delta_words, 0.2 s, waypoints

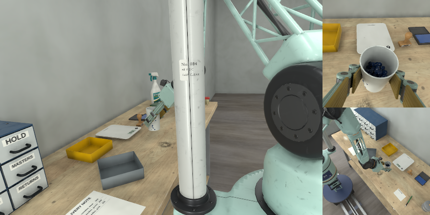R -68 342 993, -57 72 40, 60 3 80, 61. Camera 1352, -2 27 96, 100 7 0

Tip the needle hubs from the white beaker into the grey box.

R left 18 up 15 near 49 tipnear 4 ccw 8 tipleft 3 close 10
